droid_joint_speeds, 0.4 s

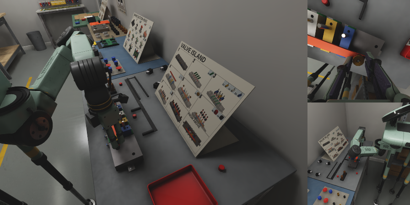R joints -58 110 61 141 56 90 -110, 465 -95 97, 1 -1 -100, 37 -93 1, 35. Torso joints 619. Base. Camera 481 -460 517, 27 72 -64, 91 -40 -6

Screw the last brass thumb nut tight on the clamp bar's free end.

[-0.09, 0.13, 0.00, 0.02, -0.04, -0.13, -1.70, 0.84, -0.001, 0.000, 0.000, 0.000]
